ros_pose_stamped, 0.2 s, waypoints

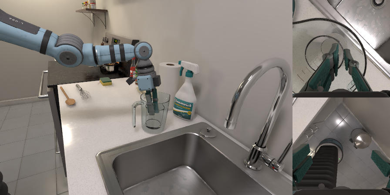R 553 -211 216, 0 0 -100, 0 -100 0, 120. L 502 504 100, 22 -2 -98, -2 -100 1, 11. Camera 643 -69 420, -26 87 -41, 95 30 5
right_pose: {position: {x: 0.5531, y: -0.2114, z: 0.2162}, orientation: {x: 1.000, y: 0.001, z: -0.001, w: 0.001}}
right_gripper: {position: 0.1200}
left_pose: {position: {x: 0.5024, y: 0.5037, z: 0.1003}, orientation: {x: 0.994, y: -0.008, z: 0.111, w: 0.007}}
left_gripper: {position: 0.0111}

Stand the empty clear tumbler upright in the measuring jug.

right_pose: {position: {x: 0.5528, y: -0.2117, z: 0.2163}, orientation: {x: 1.000, y: 0.001, z: -0.001, w: 0.000}}
left_pose: {position: {x: 0.5027, y: 0.5039, z: 0.1018}, orientation: {x: 0.994, y: -0.008, z: 0.112, w: 0.006}}
left_gripper: {position: 0.0000}
